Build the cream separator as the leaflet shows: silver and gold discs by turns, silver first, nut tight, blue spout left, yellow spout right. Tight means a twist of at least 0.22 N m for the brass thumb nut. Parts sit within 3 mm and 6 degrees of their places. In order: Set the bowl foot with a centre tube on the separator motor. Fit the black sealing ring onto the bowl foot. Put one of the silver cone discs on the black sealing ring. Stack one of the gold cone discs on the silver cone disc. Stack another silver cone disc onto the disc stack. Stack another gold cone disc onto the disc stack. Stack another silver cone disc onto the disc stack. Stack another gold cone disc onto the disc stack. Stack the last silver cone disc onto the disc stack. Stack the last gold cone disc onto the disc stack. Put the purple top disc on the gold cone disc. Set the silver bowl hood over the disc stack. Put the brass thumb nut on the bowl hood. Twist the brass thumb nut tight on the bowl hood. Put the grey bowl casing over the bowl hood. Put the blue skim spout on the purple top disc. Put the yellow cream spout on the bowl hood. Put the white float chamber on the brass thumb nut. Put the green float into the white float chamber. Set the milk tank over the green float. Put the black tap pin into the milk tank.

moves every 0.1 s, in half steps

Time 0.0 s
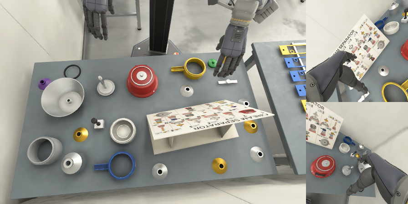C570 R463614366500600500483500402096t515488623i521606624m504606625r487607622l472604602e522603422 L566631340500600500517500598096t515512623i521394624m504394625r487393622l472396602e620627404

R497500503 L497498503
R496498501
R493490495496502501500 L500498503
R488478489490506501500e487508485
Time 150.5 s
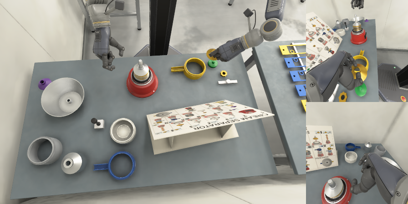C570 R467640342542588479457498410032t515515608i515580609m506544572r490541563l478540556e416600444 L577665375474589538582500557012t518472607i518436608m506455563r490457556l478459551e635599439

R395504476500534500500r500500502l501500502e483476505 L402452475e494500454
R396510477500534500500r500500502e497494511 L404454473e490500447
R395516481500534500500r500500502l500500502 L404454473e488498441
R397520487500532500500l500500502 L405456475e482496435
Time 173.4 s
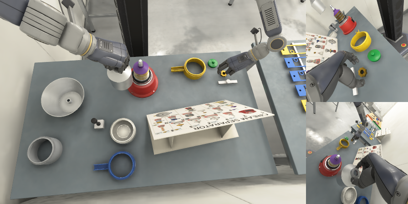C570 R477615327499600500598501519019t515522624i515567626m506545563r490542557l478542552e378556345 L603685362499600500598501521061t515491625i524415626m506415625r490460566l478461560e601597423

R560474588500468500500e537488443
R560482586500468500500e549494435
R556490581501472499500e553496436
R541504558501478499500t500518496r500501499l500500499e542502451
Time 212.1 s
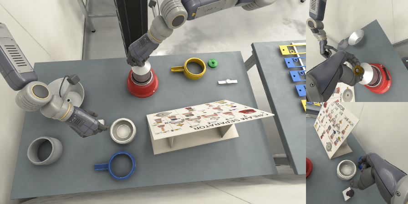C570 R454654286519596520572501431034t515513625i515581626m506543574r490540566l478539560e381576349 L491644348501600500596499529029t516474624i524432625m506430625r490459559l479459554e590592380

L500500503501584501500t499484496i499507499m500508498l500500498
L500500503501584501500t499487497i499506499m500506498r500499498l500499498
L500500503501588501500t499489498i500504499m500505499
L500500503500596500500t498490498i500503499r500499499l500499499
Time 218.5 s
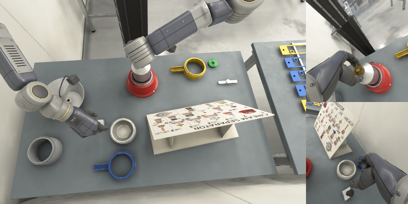C570 R454654286519596520572501431034t515513625i515581626m506543574r490540566l478539560e381576349 L491644348499600500512500401030t516476624i524432625m506431625r490458557l478458551e561577352

L503500506501604499500t498488497i499505499m500506498r500498499
L503500506500574497500t498487497
L503500506500532497500e471488494
Lt498489498
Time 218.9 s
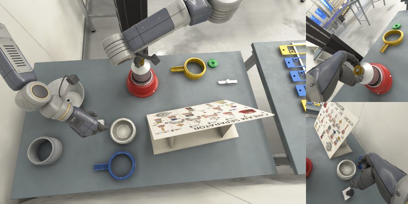C570 R454654286519596520572500431034t515513625i515581626m506543574r490540566l478539560e381576349 L491644348500600500470500405030t516476624i524432625m506431625r490457556l478458551e548573348

Lt498491498i499503499m501505499
L504500504t498492498m500504499
L501500504500498500500t499496500i500501500m500502500
L501500504500492500500t501500500i501500500m499500500
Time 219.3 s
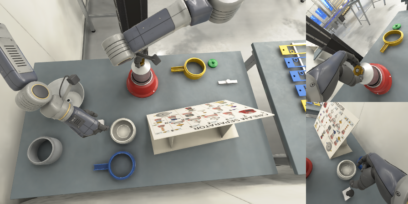C570 R454654286519596520572501431034t515513625i515581626m506543574r490540566l478539560e381576349 L491644348500600501471500404032t515477625i524432625m506431625r490457556l478458551e548573348

L503500506500460500500t500501500i500498500m500498500
L503500506500422500500t500502500i500497500m500497500e566522516
L501500504500400500500
L503500503500394500500e596526538
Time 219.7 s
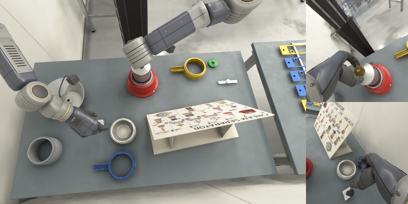C570 R454654286519596520572500431034t515513625i515581626m506543574r490540566l478539560e381576349 L491644348500600500530500405038t515481625i524429625m506428625r490457556l478458551e560577352

L503498503500392500500
L501498504500392500500t501499499e593522553
L500498503499394501500i500499500r500502502l500501502
L499500501499394501500e578508557
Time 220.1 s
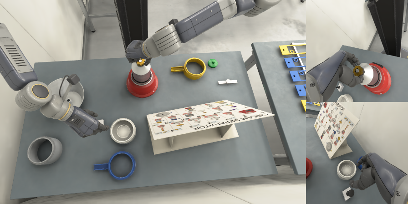C570 R454654286519596520572501431034t515513625i515581626m506543574r490540566l478539560e381576350 L491644348500600500590500456037t516480624i524428625m506428626r490458557l478459552e580582363

L499500501499400501500r500501504l501502502
L503498503500410500500i500499500r500501504l501502503e542528556
L501498504500414500500r500501504
L500500503500414500500t500500501m500499500r500501504e508558557
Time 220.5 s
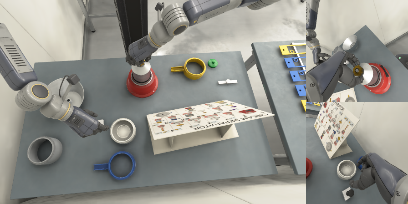C570 R454654286519596520572501431034t515513625i515581626m506543574r490540566l478539560e381576350 L491644348500600500597500524038t516480624i524427625m506428626r490460562l479461555e590587375

L499500501499416501500r500500502l500500502
L500500500500410500500r500500502
L503498500499402499500r500500502
L503498500499424499500r500500502l501500502
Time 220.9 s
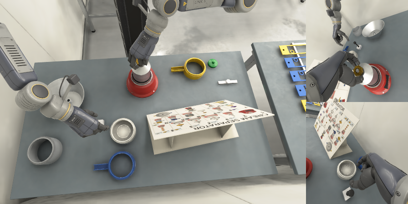C570 R454654286519596520572501431034t515513625i515581626m506543574r490540566l478539560e381576349 L491644348499600500561501579038t516480625i524427625m506427626r490460565l478461557e583606390

L501500501499466499500r500500502
hold
Ll500500501
Ll500500501
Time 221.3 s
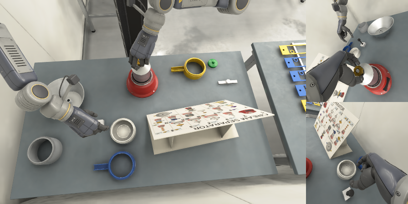C570 R454654286519596520572501431034t515513625i515581626m506543574r490540566l478539560e381576349 L491644348500600500554500584038t516480625i524427625m506427626r490460566l479461559e579610393

hold
Lt499495500i500504501m501505500
L501498504500504500500
L503498503500510500500t500498500i499500500m500501500
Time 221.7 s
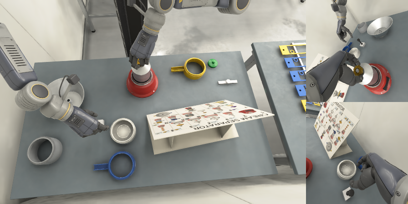C570 R454654286519596520572500431034t515513625i515581626m506543574r490540566l478539560e381576349 L491644348500600500556500583033t515477625i524430626m507430626r490460566l479461559e580610393

L501500501500512500500t501493499i499501499m500502499r500500499
L501500501500520500500t501488497i499504498m500504498r500500497l501500498
L501500504500550500500t500487497m500505498
L501502504500580500500t499487497i500505499m500506498r500500497l501500497
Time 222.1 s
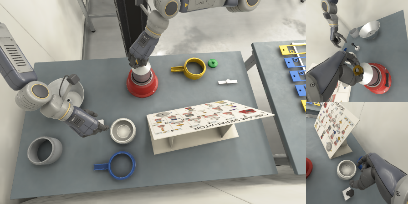C570 R454654286519596520572500431034t515513625i515581626m506543574r490540566l478539560e381576349 L491644348501600500578500563030t516475624i523431625m506430625r490460564l479461557e585604389

L501500504500590500500t499486496i500505499m500507498r500500497l501500497
L500498503501586501500t500485496i500506499r500500497
L500500503501584501500t500486496r500500497l500500498
L500498503501584501500i499505499r500500497l500500498
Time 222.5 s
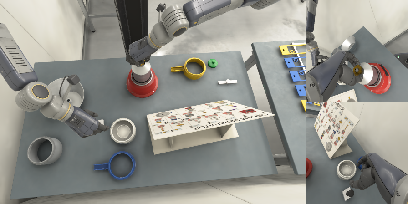C570 R454654286519596520572501431034t515513625i515581626m506543574r490540566l478539560e381576349 L491644348501600500600499503030t516475624i524431625m507430625r490460560l479461554e590584373

L500498503501584501500l500499498
L500498503501592501500r500499497l500499498
L500498503501602501500
L498500504501606501500e417488443
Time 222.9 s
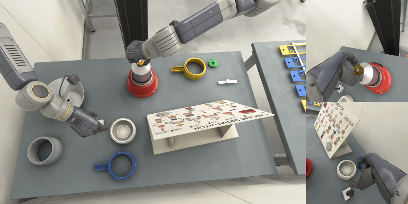C570 R454654286519596520572501431034t515513625i515581626m506543574r490540566l478539560e381576349 L492644348500600500577500436030t516475624i524431625m507430625r490459557l479460552e580581363

L500500506500606500500r499499499l500499499
L500498506500606500500e402476448
L500498506500606500500
L501500504500606500500t499485497r500498499l500499500e399474465
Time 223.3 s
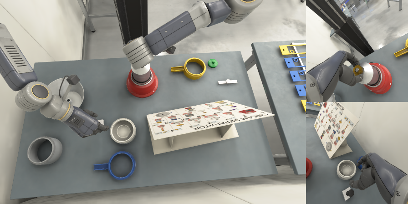C570 R454654286519596520572501431034t515513625i515581626m506543574r490540566l478539560e381576349 L491644348499600500509500400030t516475624i524431625m507430625r490458556l478459551e560577352

L503500506500602497500
L503498506500566497500
L503498506501526499500t498486497
L504500504t498490497i499504499m500506498
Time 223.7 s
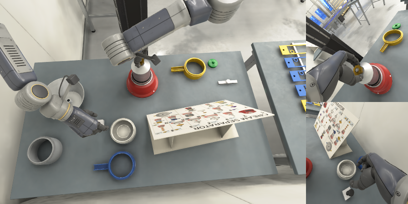C570 R454654286519596520572500431034t515513625i515581626m506543574r490540566l478539560e381576349 L491644348500600501469500405030t516475624i524431625m507430625r490457556l478458551e548573348

Lt498493498i500502499m500504498
Lt498495499i500501500m500503499
L501500504499496499500t500497500m500501500
L501498504499486499500t500499500i500499500m500499500
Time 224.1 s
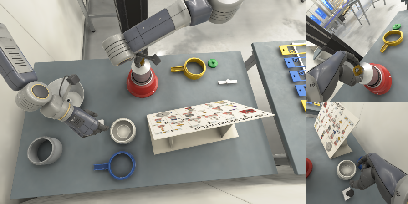C570 R454654286519596520572501431034t515513625i515581626m506543574r490540566l478539560e381576349 L492644348500600500472500404032t515477625i524431625m507429625r490457556l478458551e548573348

L501500504500456500500t500501500i500498500m500498500e535508506
L501500504500422500500t500502500i500497500m500497500
L503500503500406500500m500498500e582522526
L504498504499402501500i500499500
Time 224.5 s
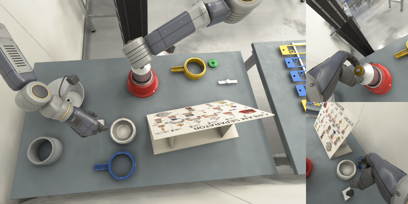C570 R454654286519596520572500431034t515513625i515581626m506543574r490540566l478539560e381576349 L491644348501600500529500404038t515480625i524428625m507427625r490457556l478458551e560577352

L501498504499402501500i500501500e591522542
L500500503500402500500i500501500
L500498503501404501500t501498499e581516551
L500498503499404501500
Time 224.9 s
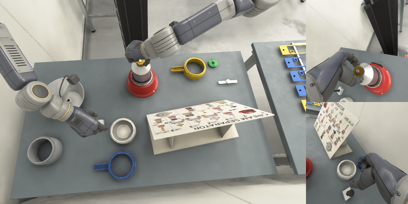C570 R454654286519596520572501431034t515513625i515581626m506543574r490540566l478539560e381576350 L491644348500600500586500449037t515479624i524429625m507427625r490457556l478458551e579581362

L501498501499406501500t501499500
L500500503499410501500e548518551
L498498504500438500500e526528541
L500498503501474501500t500501500i500499500r500502502l500501502
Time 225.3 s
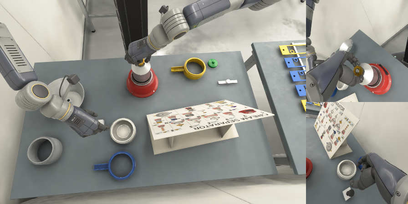C570 R454654286519596520572500431034t515513625i515581626m506543574r490540566l478539560e381576350 L491644348500600500600500501037t516479625i524429625m507427625r490457556l478458551e589585372

L501500501
Lr500501502
Lr500500501l501500501
hold
Lr500500501
L501498501
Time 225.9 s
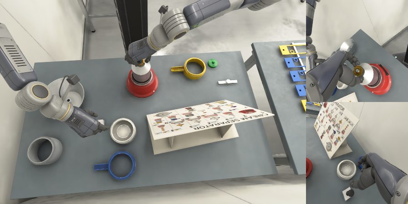C570 R454654286519596520572501431034t515513625i515581626m506543574r490540566l478539560e381576349 L491644348500600500600500502038t516480624i524428625m507427625r490458559l478459553e589586373

L501498501t499500500r500500502l500501502
Lr500500503l500502503
Lr500500504
Li500499500l501501503
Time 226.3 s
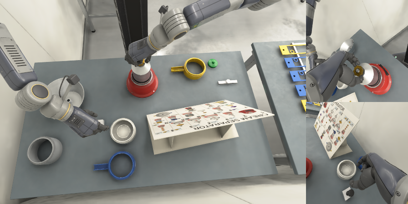C570 R454654286519596520572501431034t515513625i515581626m506543574r490540566l478539560e381576349 L491644348500600500600500502038t515480624i524428625m507427625r490459563l478461556e589586373

Lt500495500i500504500m500505500r500501504l501500504
L501498504500504500500
L500498503500506500500t500499500m500505500
L500498503499506501500t500501500i500504501m499500500
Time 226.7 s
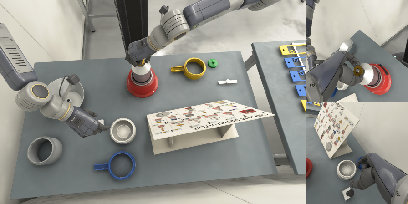C570 R454654286519596520572501431034t515513625i515581626m506543574r490540566l478539560e381576349 L491644348500600500600500499033t515479625i524431625m507430626r490460566l479461560e589586373

L501500501499506501500
L501500501500508500500i500505500m500499500
L503498503500512500500t500496499i500503499m500502499
L503498503500524500500t501486497i499506498m500507498r500500498l500500498
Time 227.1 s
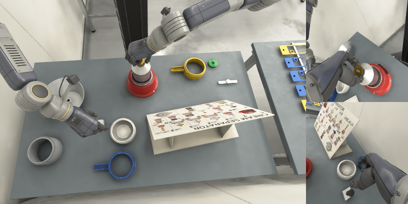C570 R454654286519596520572500431034t515513625i515581626m506543574r490540566l478539560e381576349 L491644348499600500600501490032t515478624i524433626m506430625r490460566l479461560e588586372

L503500503500534500500t501483496i499508497m500508497r500500497l501500497
L501500501500540500500t501482496i498510497m500508498e479490473
L501498501499540499500t501479495i498511497m500509497r500500497l501500497
L501498501499540499500t501476493i498512496m500510496r500500497
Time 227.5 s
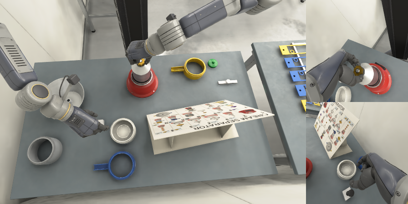C570 R454654286519596520572501431034t515513625i515581626m506543574r490540566l478539560e381576349 L491644348500600500592500462029t516476624i524434625m506432625r490460562l479461556e584584367

L500500503500536500500t501473492i498514496m500512496l500500497
L500498503500520500500t501470490i498516495m500513495r500500497
Lt501468489i498517495m499514495l500499498
Lt500473491i498514496m499512496r500499497l500499498
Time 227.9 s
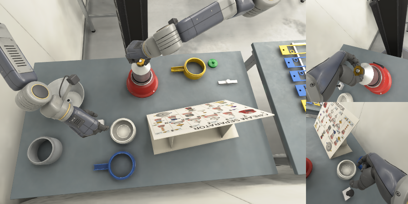C570 R454654286519596520572501431034t515513625i515581626m506543574r490540566l478539560e381576349 L491644348500600500587500450028t516476624i524434625m506432625r490460559l479460553e581584365

Lt500478494i498511497m500509497l500499498
L501500504500504500500
L501500501500516500500r499499499l500499499
L500500503500528500500
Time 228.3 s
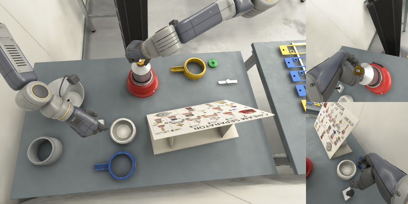C570 R454654286519596520572501431034t515513625i515581626m506543574r490540566l478539560e381576349 L491644348500600500582500443029t516477624i524434626m506432625r490459557l478459552e580584364

L500500503500532500500t500477493i499512496m499510496l500499499e474490480
L500498503500532500500t500473492i498514496m499511496r500499499
L501500501500532500500t501470490i498515495m499513495
L503500503500532500500t501468489i498516495m500514495r500499499
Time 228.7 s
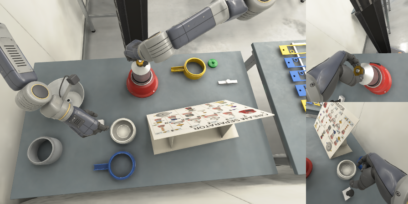C570 R454654286519596520572501431034t515513625i515581626m506543574r490540566l478539560e381576349 L491644348500600500566500425028t516476624i524434625m505432625r490458556l478459551e574582360

L501500504500532500500
L500498503500532500500
L500498503500532500500e471486480
L500500503500530500500
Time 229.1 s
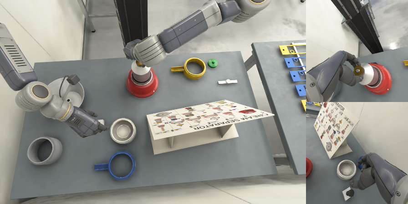C570 R454654286519596520572501431034t515513625i515581626m506543574r490540566l478539560e381576349 L491644348500600500546500411028t516476624i525435625m506432625r490457556l478459551e568580356

L500500503500522500500
L501498504500512500500
L501500504499508501500
L501500504500510500500
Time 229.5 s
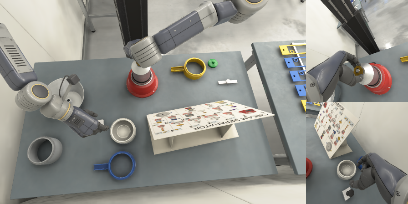C570 R454654286519596520572501431034t515513625i515581626m506543574r490540566l478539560e381576349 L491644348500600500537500407028t516476624i525435625m506432625r490457556l478459551e565579354

L500498503500510500500
L500500503500510500500
L500500503500508500500
L500498503500508500500
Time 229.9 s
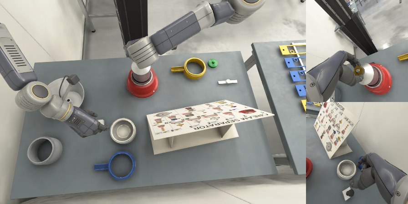C570 R454654286519596520572501431034t515513625i515581626m506543574r490540566l478539560e381576349 L491644348500600501531501405028t516476624i525435625m506433625r490457556l478459551e563579353

L500500503500510500500
L500500503500510500500
L500498503500510500500
L503500503500510500500t499468488i497516494
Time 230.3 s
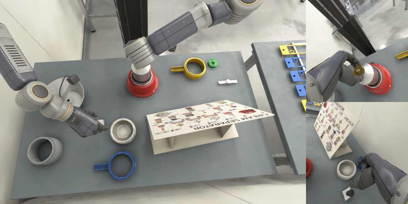C570 R454654286519596520572501431034t515513625i515581626m506543574r490540566l478539560e381576349 L491644348500600501524501403028t517476624i525435626m506433625r490457556l478459551e561579353

L503500503499510501500
L500500503500510500500
L500498503500510500500
L500498503500510500500e489490494
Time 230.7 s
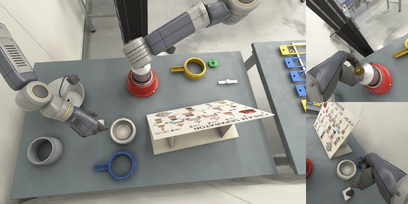C570 R454654286519596520572501431034t515513625i515581626m506543574r490540566l478539560e381576349 L492644348500600501517501401028t516476624i524434625m506432625r490457556l478459551e559578352

L500500503500510500500
L500500503500508500500
L501498504500506500500
hold
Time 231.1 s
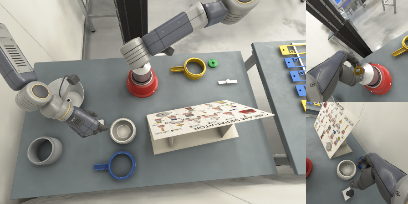C570 R454654286519596520572501431034t515513625i515581626m506543574r490540566l478539560e381576349 L492644348500600501512501401028t517476624i524434625m506432625r490457556l478459551e558577351

L500500503500504500500t498469489
L500498503500506500500
hold
L498500504499504501500
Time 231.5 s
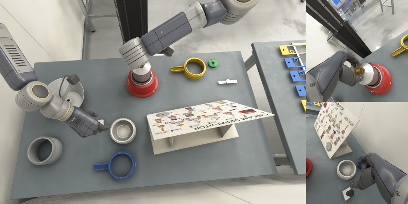C570 R454654286519596520572501431034t515513625i515581626m506543574r490540566l478539560e381576349 L492644348500600501509501400028t517476624i524434625m506432625r490457556l478459551e557577351

L498498504499506501500
L500498503500510500500
L500500503500510500500
L500498503499508499500
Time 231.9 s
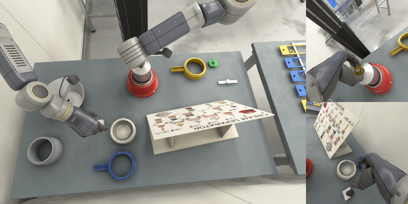C570 R454654286519596520572501431034t515513625i515581626m506543574r490540566l478539560e381576349 L492644348500600501504501400028t517476624i524434625m506432625r490457556l478459551e556577351

L501498504499506499500
hold
hold
L500500503500504500500
L500500503500508500500
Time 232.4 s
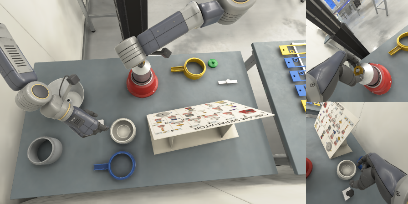C570 R454654286519596520572501431034t515513625i515581626m506543574r490540566l478539560e381576349 L492644348500600500501500400028t517476624i524434625m506432625r490457556l478459551e555577350

L500498503500510500500t497469489
L500498503500512500500
L501500504500512500500
L501500504499510501500
